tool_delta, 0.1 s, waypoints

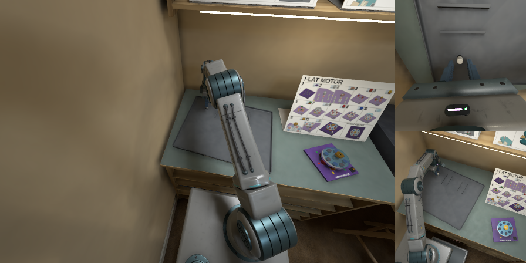R 61 629 687, 0 100 0, -20 0 -98, 32. Base. Camera 683, 0 80 60, 100 0 0

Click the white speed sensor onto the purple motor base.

R500499515 B500500500
